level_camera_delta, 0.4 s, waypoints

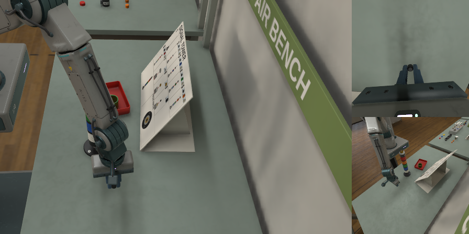R -100 927 611, 0 100 1, -97 0 -23, 15. Base. Camera 1000, 7 72 70, 100 -9 0

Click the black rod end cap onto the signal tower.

R474370562500500500486 B500500500
